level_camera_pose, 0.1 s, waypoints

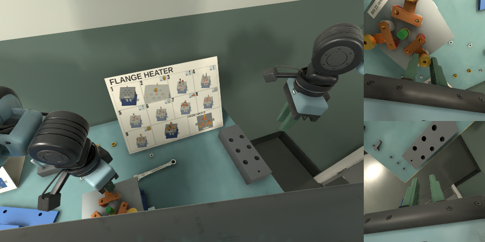R 278 362 295, 1 100 0, 17 0 99, 23. L -198 445 157, 0 100 -1, -84 1 55, 24. Base. Head -7 50. Camera 614, 0 77 64, 100 0 0
R570590324501600500517500599023 L450611289500600499416501555024 B500500500 E500500

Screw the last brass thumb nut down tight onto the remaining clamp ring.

R569590324500600499517501599023 L450611289501600500416501554031 B499501500 E499498
